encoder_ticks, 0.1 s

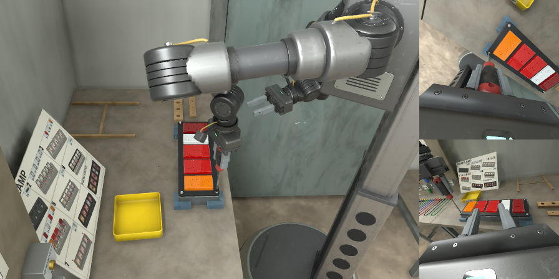R joints 29 29 -120 115 65 -18 18, 334 -16 200, 69 69 -20, 71 -71 0, 41. L joints 85 37 -124 130 -62 -27 -133, 339 262 195, 0 0 -100, 76 -64 0, 32. Torso joints 944. Base. Camera 94 1015 967, 27 -70 -66, -91 -40 6
2374,2382,687,3353,2788,1848,2253,41,3016,2472,632,3528,1341,1746,538,32,944,0,0,2048

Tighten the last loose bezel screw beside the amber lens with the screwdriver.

2374,2381,687,3352,2788,1848,2254,41,3018,2473,620,3525,1354,1743,230,0,944,0,0,2048
